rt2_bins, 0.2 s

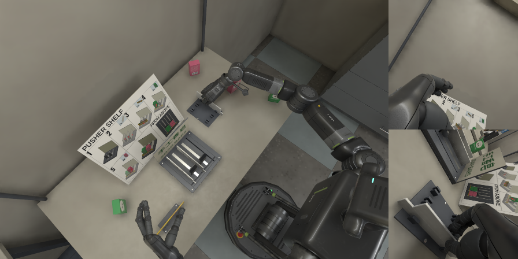R 708 -172 50, 42 0 -91, -1 100 0, 0, tips 15 42 124, 23 55 125, 7 55 125, -10 40 61, -21 40 56. L 479 336 341, 57 -81 -15, -77 -47 -43, 96, tips 15 12 123, 21 -106 124, 4 -106 125, -13 -107 122, -28 -104 102. Base. Camera 405 287 995, 24 -28 -93, -76 -65 0

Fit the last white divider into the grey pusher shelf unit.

0 128 128 137 128 128 128 255 128 128 128 128 128 128 128 128 128 128 128 127 128 128 127 128 128 128 128 128 128 0 128 128 128 128 128 128 128 128 128 128 128 128 128 128 128 128 128 128
